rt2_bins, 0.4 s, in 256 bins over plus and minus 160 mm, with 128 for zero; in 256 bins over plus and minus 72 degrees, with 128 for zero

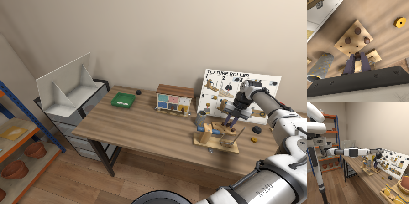R 746 -330 79, -18 10 -98, -48 -88 0, 18. Base. Camera 254 14 608, 75 12 -65, 16 -99 0

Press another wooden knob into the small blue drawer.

0 131 176 154 125 112 131 255 128 128 128
